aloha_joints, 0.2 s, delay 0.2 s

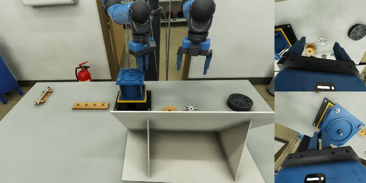R joints -28 7 97 0 -104 170, 432 -31 164, 0 0 -100, 61 -79 0, 14. L joints -7 5 101 0 -105 -13, 460 171 169, 0 0 -100, 34 94 0, 94. Torso joints 840. Camera 1042 -4 525, -78 -7 -63, -5 100 -6
[-0.117, 0.080, 1.754, 0.001, -1.835, -0.228, 1.00, -0.483, 0.117, 1.694, 0.002, -1.808, 2.973, 0.15, 0.840]

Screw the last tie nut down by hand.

[-0.117, 0.080, 1.754, 0.001, -1.834, -0.227, 1.00, -0.484, 0.119, 1.700, 0.001, -1.816, 2.967, 0.16, 0.840]
